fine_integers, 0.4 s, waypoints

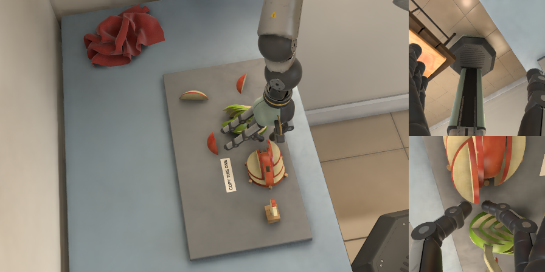R 200 -524 42, 9 -10 -99, 68 -72 14, 11, tips 0 -15 145, 23 98 133, 0 14 146, -23 98 133. L 485 -19 333, 0 0 -100, 0 -100 0, 126, tips 0 76 145, 23 -74 147, 0 -74 147, -23 -74 147. Base. Camera 883 -119 1270, -41 -36 -84, -57 82 -8
20048,-52444,4239,28034,11064,726,1123,0,-1535,14475,2303,9767,13346,0,1359,14633,-2303,9767,13346,48528,-1877,33310,-31405,-1,30,12610,0,7575,14486,2303,-7408,14653,0,-7408,14653,-2303,-7408,14653,0,0,0

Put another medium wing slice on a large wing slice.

20465,-52156,4226,28029,11052,723,1146,0,-1492,14467,2303,10230,12877,0,1345,14628,-2303,10230,12877,48522,-1873,33310,-31406,0,38,12610,0,7575,14485,2303,-7409,14653,0,-7409,14653,-2303,-7408,14653,13,10,2
